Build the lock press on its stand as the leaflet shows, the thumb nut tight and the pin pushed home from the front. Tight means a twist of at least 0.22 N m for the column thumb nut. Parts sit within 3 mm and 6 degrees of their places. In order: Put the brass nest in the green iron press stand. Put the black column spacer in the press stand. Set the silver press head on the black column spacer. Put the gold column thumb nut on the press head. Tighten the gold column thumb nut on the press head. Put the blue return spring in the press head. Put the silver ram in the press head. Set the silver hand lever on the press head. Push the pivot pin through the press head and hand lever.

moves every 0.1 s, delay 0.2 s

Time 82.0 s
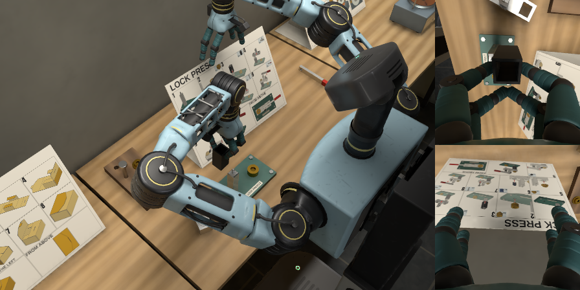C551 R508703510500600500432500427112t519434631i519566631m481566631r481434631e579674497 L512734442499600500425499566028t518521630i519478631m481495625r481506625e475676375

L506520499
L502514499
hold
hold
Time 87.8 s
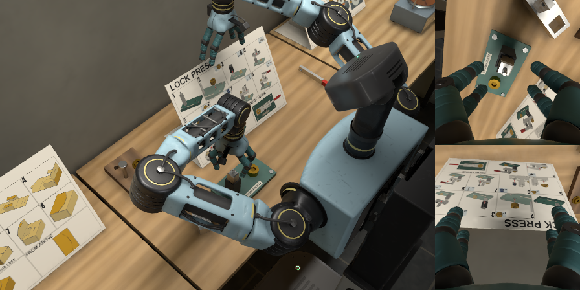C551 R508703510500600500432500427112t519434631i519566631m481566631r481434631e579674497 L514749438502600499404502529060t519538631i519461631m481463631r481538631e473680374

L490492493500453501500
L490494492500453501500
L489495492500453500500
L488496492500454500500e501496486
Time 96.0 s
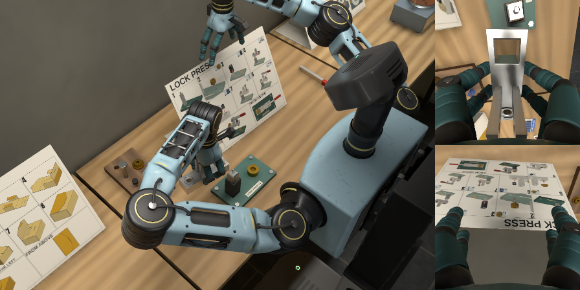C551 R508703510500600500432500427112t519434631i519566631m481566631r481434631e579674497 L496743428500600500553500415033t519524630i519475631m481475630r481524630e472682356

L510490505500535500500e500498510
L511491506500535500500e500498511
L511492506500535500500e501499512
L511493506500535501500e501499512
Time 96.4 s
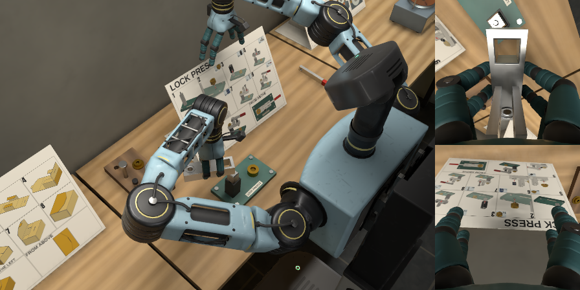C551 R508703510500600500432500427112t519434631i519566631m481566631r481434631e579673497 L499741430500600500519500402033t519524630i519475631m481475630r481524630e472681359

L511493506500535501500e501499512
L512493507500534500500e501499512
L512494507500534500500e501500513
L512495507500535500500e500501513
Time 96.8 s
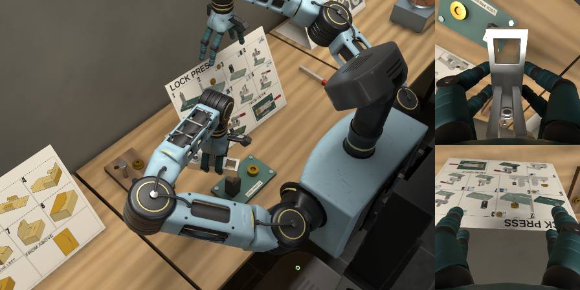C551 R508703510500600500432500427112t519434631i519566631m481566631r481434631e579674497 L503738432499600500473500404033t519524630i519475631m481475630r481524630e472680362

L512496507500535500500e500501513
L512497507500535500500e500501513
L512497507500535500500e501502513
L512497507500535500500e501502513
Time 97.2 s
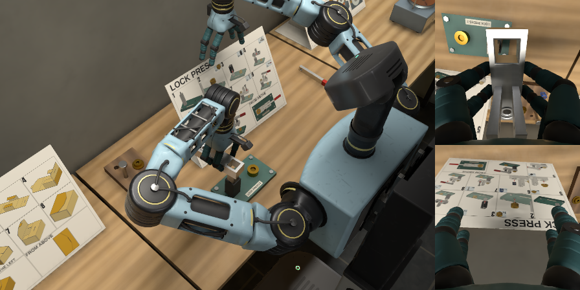C551 R508703510500600500432500427112t519434631i519566631m481566631r481434631e579673497 L507737435500600500436500423033t519524630i519475631m481475630r481524630e472680367

L512498507501535500500e501503513
L513498506501535500500e501502512
L512499506501535500500e501503512
L512499506500534500500e502503513
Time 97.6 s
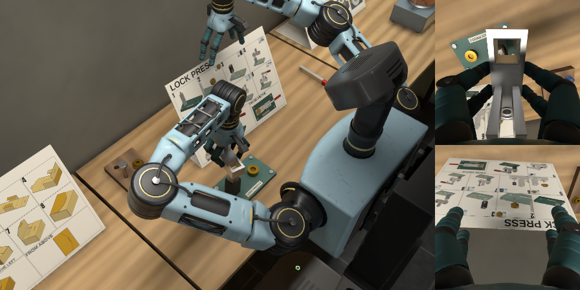C551 R508703510500600500432500427112t519434631i519566631m481566631r481434631e579674497 L511737438500600500410500456033t519524630i519475631m481475630r481524630e472681371

L512500507500534500500e502504513
L512500507500534500500e502504513
L512500507501535500500e502504513
L512500506501535500500e502504513
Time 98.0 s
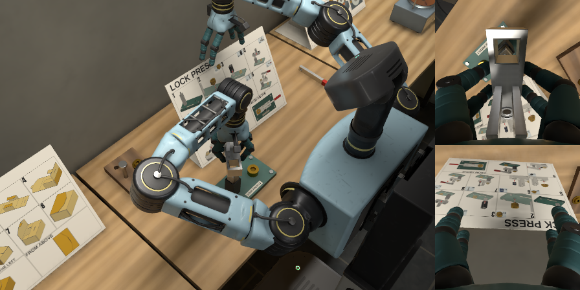C551 R508703510500600500432500427112t519434631i519566631m481566631r481434631e579674497 L515737440500600500400500495033t519524630i519475631m481475630r481524630e473682375

L512501506501535500500e502505513
L512503507500535501500e503505514
L512506508500533500500e503507515
L513510508501530500500e503508515
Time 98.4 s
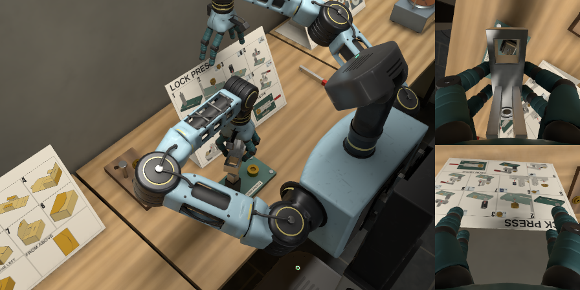C551 R508703510500600500432500427112t519434631i519566631m481566631r481434631e579673497 L518738442500600500407500536033t519524630i519475631m481475630r481524630e474683380

L511516506501523500500e502509512
L509521503501514500500
L506523501500507500500
L503521500
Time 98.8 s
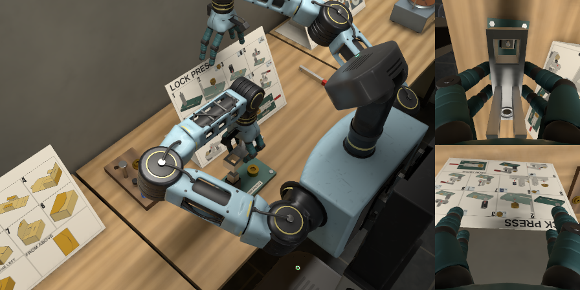C551 R508703510500600500432500427112t519434631i519566631m481566631r481434631e579673497 L522742445500600500422500563033t519524630i519475631m481475630r481524630e475686385

L502514499
hold
hold
hold
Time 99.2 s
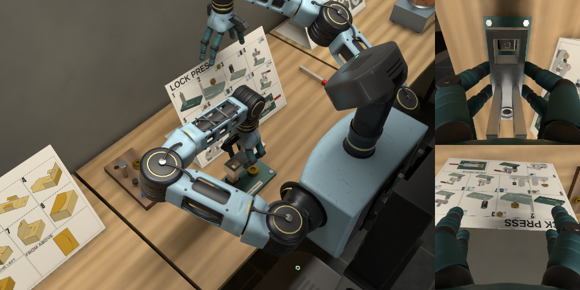C551 R508703510500600500432500427112t519434631i519566631m481566631r481434631e579674497 L523749446500600500427500568033t519524630i519475631m481475630r481524630e475689387

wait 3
L500499499
hold
Lm500536482r500466484
hold
hold
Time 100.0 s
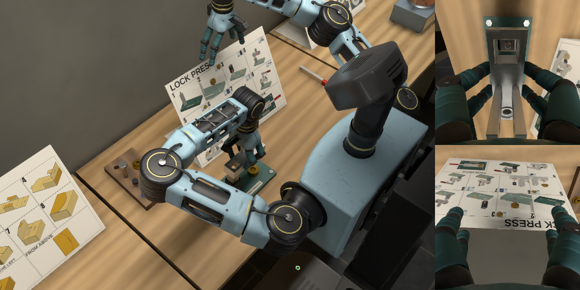C551 R508703510500600500432500427112t519434631i519566631m481566631r481434631e579674497 L523750445500600500426500568033t519524630i519475631m481475630r481524630e474690386

L501499499501500500500
L500501499501500499500
L500503499501501499500
L501505499501501499500
L501505499
L502505499
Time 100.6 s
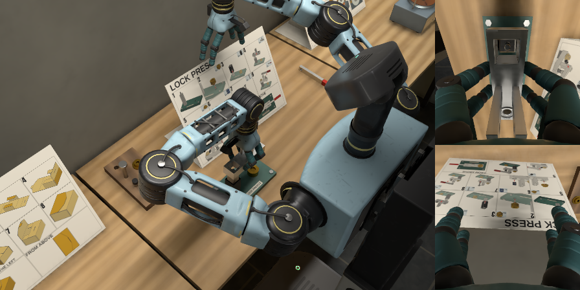C551 R508703510500600500432500427112t519434631i519566631m481566631r481434631e579674497 L523751445501600501427500568033t519524630i519475631m481475630r481524630e474690386

L501505499
L501505499
L501505499
L501505499
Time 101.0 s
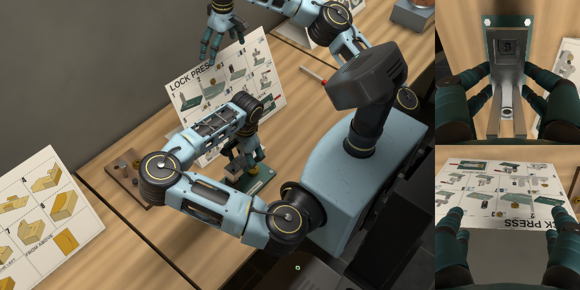C551 R508703510500600500432500427112t519434631i519566631m481566631r481434631e579674497 L523753445501600501427500568033t519524630i519475631m481475630r481524630e474692386

L501504499
L501504500
L501504500
L501505500
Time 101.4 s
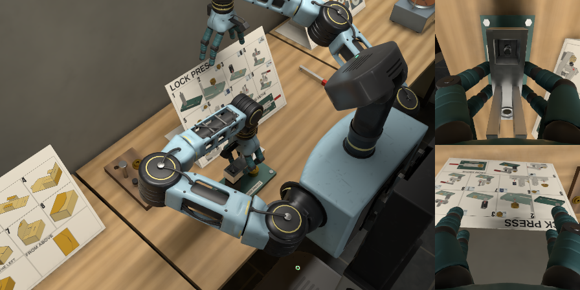C551 R508703510500600500432500427112t519434631i519566631m481566631r481434631e579674497 L523756445501600501427500568033t519524630i519475631m481475630r481524630e474693386

L501505499
L501505499
L501505499
L500504499
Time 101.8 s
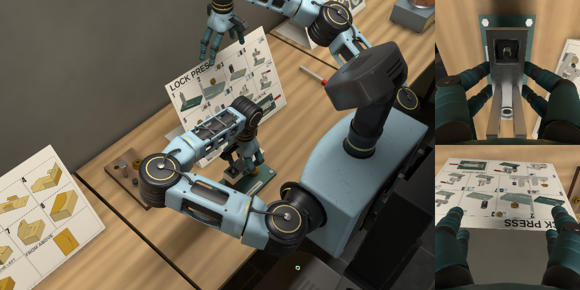C551 R508703510500600500432500427112t519434631i519566631m481566631r481434631e579674497 L523758445501600501427500568033t519524630i519475631m481475630r481524630e474694386

L500503500
hold
hold
hold
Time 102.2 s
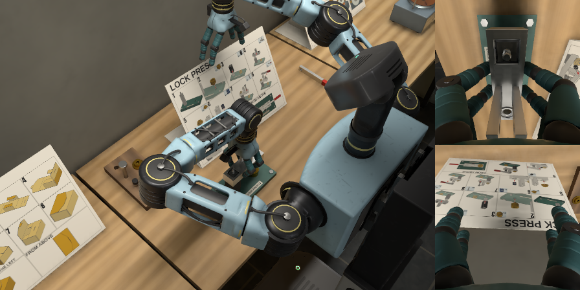C551 R508703510500600500432500427112t519434631i519566631m481566631r481434631e579674497 L523760445501600501427500568033t519524630i519475631m481475630r481524630e474695386

L501500499t500488497i500519494m500520493r500481494
Lt500499500i500499500m500500501r500501500
L501499499t500502500i500498500m500498500r500502500
Lt500504500i500496500m500496500r500504500
Lt500509500i500492500m500492499r500508500
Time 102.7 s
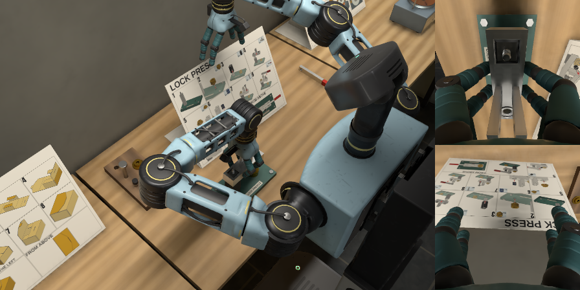C551 R508703510500600500432500427112t519434631i519566631m481566631r481434631e579674497 L523760445501600501427500568036t519525630i519473631m481473631r481526631e474695386

Lt500510500i500492500m500492500r500509500
Lt499506500i500494500m500494500r500506500
Li500498500
Lt500500501m500499500
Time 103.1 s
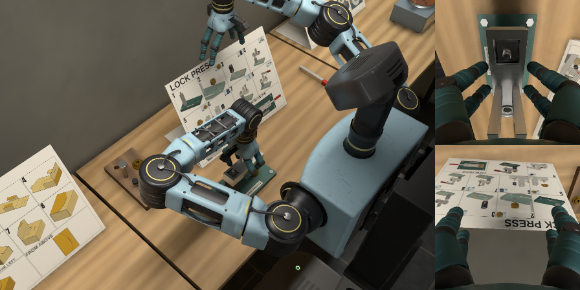C551 R508703510500600500432500427112t519434631i519566631m481566631r481434631e579674497 L523760445501600501427500568052t519534630i519466631m481466631r481533631e474695386

hold
L501495499
L501486499e500491498
L501470499e501484497
L500452499e502477496
L495441501500499500500e502475493
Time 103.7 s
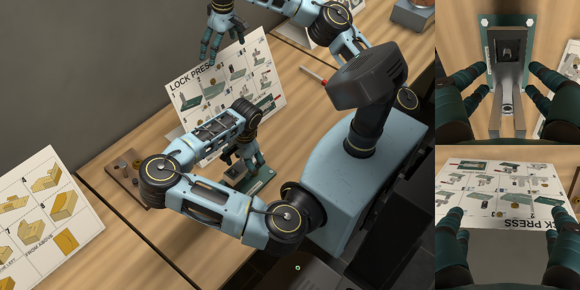C551 R508703510500600500432500427112t519434631i519566631m481566631r481434631e579674497 L523758445501600501427500568054t519535631i519465631m481465631r481535631e474694386

L486440503
L471454507500495500500
L453476512499489500500
L438499515499482500500
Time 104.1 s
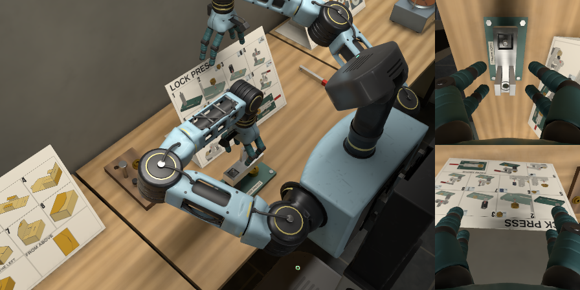C551 R508703510500600500432500427112t519434631i519566631m481566631r481434631e579674497 L521741446501600502426499568054t519535631i519465631m481465631r481535631e474686384

L430514517499478500500e495510490
L428522517500475501500e496511494
L428524517500474502500e497511499
L427524517500474502500e499512505
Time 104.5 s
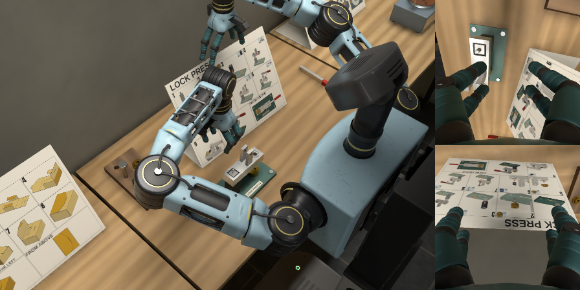C551 R508703510500600500432500427112t519434631i519566631m481566631r481434631e579674497 L503737451502600501416501555054t519535631i519465631m481465631r481535631e473687380

L426525517500474502500e501513511
L426525518500474502500e503515518
L426526518500474502500e506515525
L428525517500475502500e510515532
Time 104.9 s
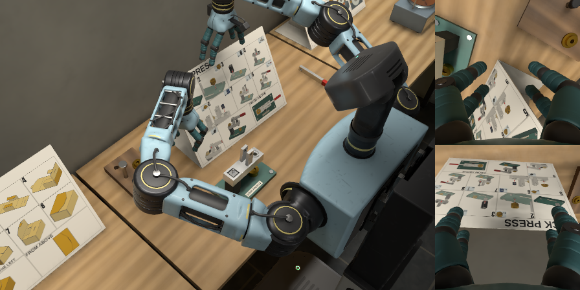C551 R508703510500600500432500427112t519434631i519566631m481566631r481434631e579674497 L478745457501600500404501527054t519535631i519465631m481465631r481535631e472690380

L430524516500478502500
L440520513500483502500
L455515510501489502500
L472510505
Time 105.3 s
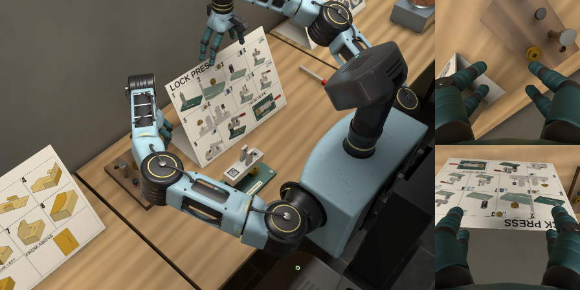C551 R508703510500600500432500427112t519434631i519566631m481566631r481434631e579674497 L453753463502600499400502499054t519535631i519465631m481465631r481535631e475696390

hold
hold
L500500499
hold
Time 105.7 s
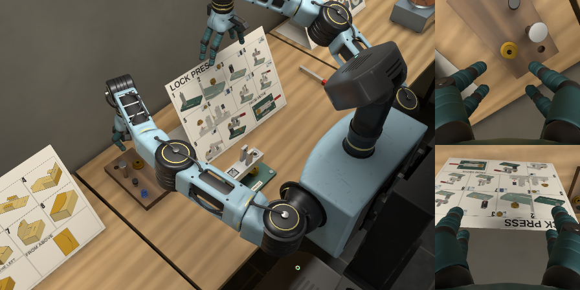C551 R508703510500600500432500427112t519434631i519566631m481566631r481434631e579674497 L441757466502600500401502489054t519535631i519465631m481465631r481535631e481700401

hold
hold
hold
hold
L503499497
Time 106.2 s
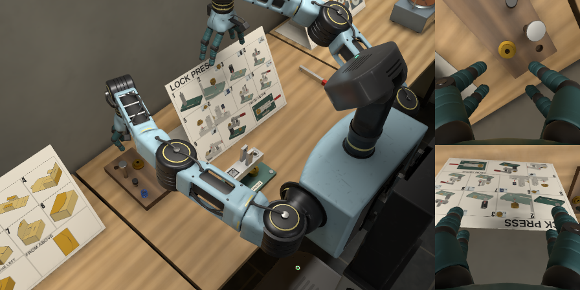C551 R508703510500600500432500427112t519434631i519566631m481566631r481434631e579674497 L440758466500600500401500489054t519535631i519465631m481465631r481535631e481700401

hold
hold
hold
hold
L502506499t500495500i500505500m500505500r500495500
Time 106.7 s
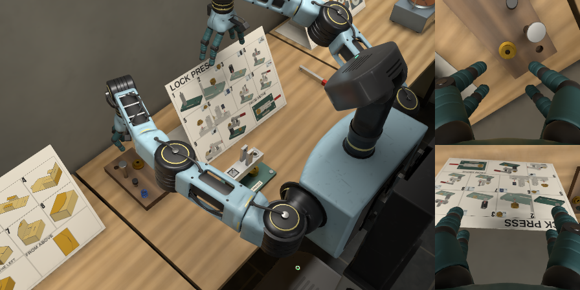C551 R508703510500600500432500427112t519434631i519566631m481566631r481434631e579674497 L441758466500600500401500489054t519535631i519465631m481465631r481535631e481700400

L502515500
L502527499499501500500t500495499
L501535499t500497500i500505500m500505500r500495500
L501537498t500490498i500515497m500515497r500485497
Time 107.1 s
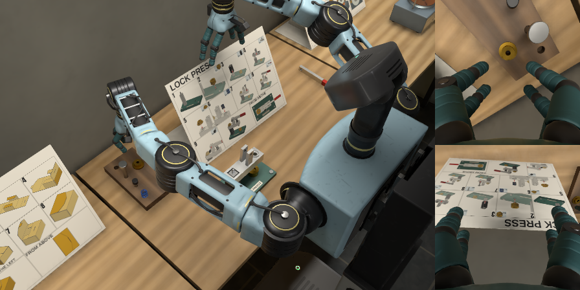C551 R508703510500600500432500427112t519434631i519566631m481566631r481434631e579674497 L441761466500600500401500489046t519531631i519468631m481468631r481531631e481701400

L502534499t500496499i500506499m500506499r500494499
L502527498t500501500i500498500m500498500r500502500
L502520498
L502511498
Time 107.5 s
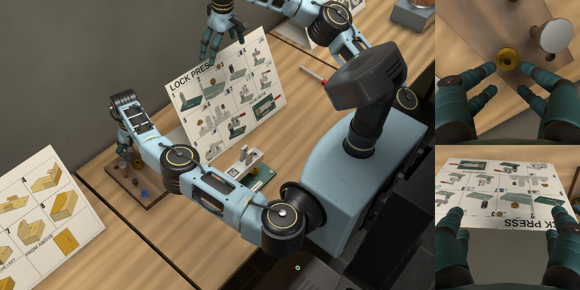C551 R508703510500600500432500427112t519434631i519566631m481566631r481434631e579674497 L440771466501600499400500490030t519524630i519478629m481478630r481522630e483707403

Li500497501r500503501
Lm500499501
hold
hold
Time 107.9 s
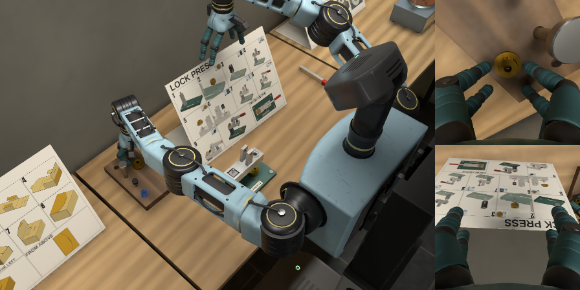C551 R508703510500600500432500427112t519434631i519566631m481566631r481434631e579674497 L441777466500600499400500490042t519529631i519471631m481471631r481529631e484710404

Lt500489500i500512500m500511500r500488500
Lm500512500
Lt500488500i500512500m500513500r500488500
Lt500497500i500504500m500504500r500497500
Lt500494498i500510497m500508497r500492497
Lt500494497i500511496m500508496r500492496
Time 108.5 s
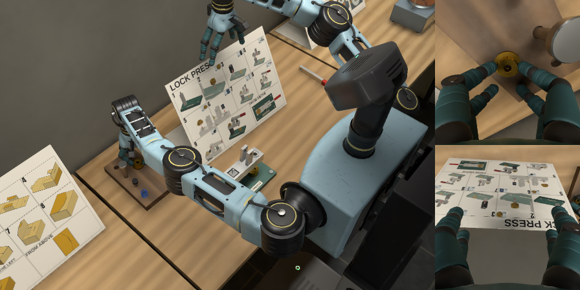C551 R508703510500600500432500427112t519434631i519566631m481566631r481434631e579674497 L440777466500600499400500490026t519520631i519479631m481479631r481520631e484710404

Lt500489497i500515495m500512496r500488496
Lt500489497i500515495m500509497r500490497
Lt500488496i500516494m500507497r500492497
Lt500488496i500518494m500505498r500494498
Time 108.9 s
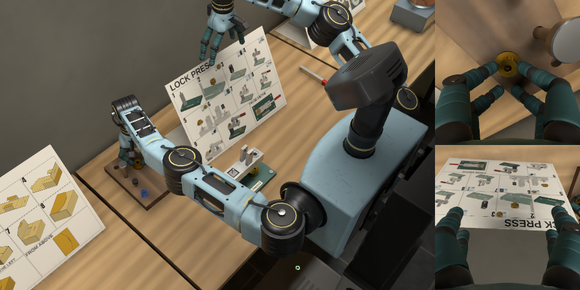C551 R508703510500600500432500427112t519434631i519566631m481566631r481434631e579674497 L441777466500600499400500490023t519519631i519481631m481488629r481512629e484710404

Lt500487495i500519493m500506497r500494497
Lt499486495i500520492m500507497r500493497
L502494498t499485494i500521491m500508496r500492496
L503484498t500484494i500523491m500509496r500491496
L507468496501497500500t500485494i500522491m500508496r500492496e486480485
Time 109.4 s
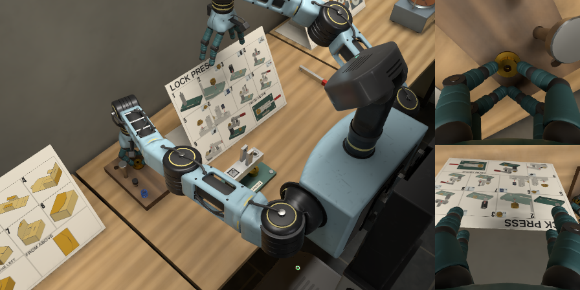C551 R508703510500600500432500427112t519434631i519566631m481566631r481434631e579674497 L441777466500600499400500490022t519519631i519481631m481494627r481506627e484710404

L515450493500492500500t500490497i500515495m500501500r500499500
L525443488500482500500t500491497i500514495m500500501r500501500
L533448483500471500500t500489497i500516495m500503499r500498499
L539460481500461500500t500487496i500519493m500506497r500495497e484476464
